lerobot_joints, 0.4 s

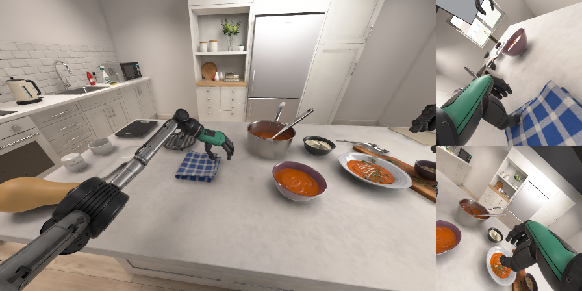R joints 116 104 -81 122 -90 54 -168, 466 -393 250, 41 8 -91, 90 14 42, 35, tips 15 22 125, 21 72 126, 4 73 125, -12 73 122, -28 74 109. L joints 69 18 -37 57 88 -81 -74, 629 61 42, 17 -25 -96, 7 97 -24, 50, tips 15 -12 124, 21 -77 126, 4 -77 125, -12 -78 122, -28 -80 109. Torso joints 239. Camera 150 11 403, 84 11 -53, 12 -99 -2
{"right_j1.pos": 116.3, "right_j2.pos": 103.7, "right_j3.pos": -81.4, "right_j4.pos": 121.7, "right_j5.pos": -90.4, "right_j6.pos": 54.0, "right_j7.pos": -167.7, "right_grip.pos": 37, "right_thumb_x.pos": 14.9, "right_thumb_y.pos": 21.8, "right_thumb_z.pos": 124.7, "right_index_x.pos": 20.6, "right_index_y.pos": 71.7, "right_index_z.pos": 125.5, "right_middle_x.pos": 3.9, "right_middle_y.pos": 72.6, "right_middle_z.pos": 125.1, "right_ring_x.pos": -12.4, "right_ring_y.pos": 72.5, "right_ring_z.pos": 121.7, "right_little_x.pos": -27.8, "right_little_y.pos": 74.4, "right_little_z.pos": 109.4, "left_j1.pos": 69.5, "left_j2.pos": 17.9, "left_j3.pos": -36.6, "left_j4.pos": 57.2, "left_j5.pos": 87.8, "left_j6.pos": -81.5, "left_j7.pos": -74.5, "left_grip.pos": 52, "left_thumb_x.pos": 15.3, "left_thumb_y.pos": -12.1, "left_thumb_z.pos": 124.4, "left_index_x.pos": 21.3, "left_index_y.pos": -77.5, "left_index_z.pos": 125.6, "left_middle_x.pos": 4.0, "left_middle_y.pos": -77.2, "left_middle_z.pos": 125.3, "left_ring_x.pos": -12.3, "left_ring_y.pos": -77.7, "left_ring_z.pos": 121.5, "left_little_x.pos": -27.8, "left_little_y.pos": -79.9, "left_little_z.pos": 109.0, "t1.pos": 239.4}

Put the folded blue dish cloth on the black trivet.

{"right_j1.pos": 116.3, "right_j2.pos": 103.7, "right_j3.pos": -81.4, "right_j4.pos": 121.7, "right_j5.pos": -90.4, "right_j6.pos": 54.1, "right_j7.pos": -167.7, "right_grip.pos": 37, "right_thumb_x.pos": 15.0, "right_thumb_y.pos": 21.8, "right_thumb_z.pos": 124.7, "right_index_x.pos": 20.5, "right_index_y.pos": 71.7, "right_index_z.pos": 125.5, "right_middle_x.pos": 4.0, "right_middle_y.pos": 72.6, "right_middle_z.pos": 125.0, "right_ring_x.pos": -12.4, "right_ring_y.pos": 72.6, "right_ring_z.pos": 121.7, "right_little_x.pos": -27.8, "right_little_y.pos": 74.6, "right_little_z.pos": 109.4, "left_j1.pos": 67.3, "left_j2.pos": 23.1, "left_j3.pos": -36.0, "left_j4.pos": 69.7, "left_j5.pos": 82.0, "left_j6.pos": -76.5, "left_j7.pos": -53.6, "left_grip.pos": 48, "left_thumb_x.pos": 15.3, "left_thumb_y.pos": -16.3, "left_thumb_z.pos": 124.3, "left_index_x.pos": 21.2, "left_index_y.pos": -77.5, "left_index_z.pos": 125.6, "left_middle_x.pos": 4.0, "left_middle_y.pos": -77.3, "left_middle_z.pos": 125.3, "left_ring_x.pos": -12.2, "left_ring_y.pos": -77.4, "left_ring_z.pos": 121.4, "left_little_x.pos": -28.6, "left_little_y.pos": -79.4, "left_little_z.pos": 109.4, "t1.pos": 239.5}
